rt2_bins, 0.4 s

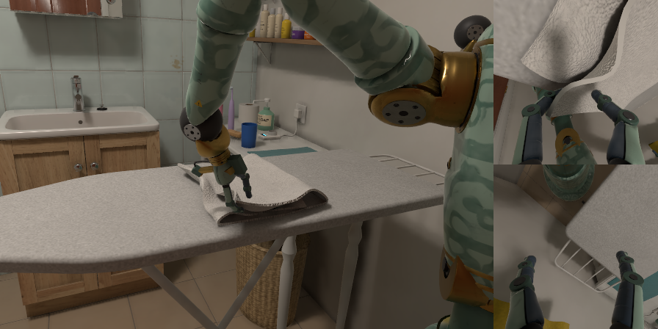R 352 45 1054, 0 0 -100, 0 100 0, 83, tips 0 -50 96, 0 49 97. L 23 403 917, 34 -32 -88, 93 -5 38, 26, tips 0 23 97, 0 -14 97. Camera -543 208 1195, 89 31 -33, 34 -94 5

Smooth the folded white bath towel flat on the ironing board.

0 128 128 128 128 128 128 0 128 128 128 128 128 128 128 128 128 128 128 128 100 128 127 128 128 130 128
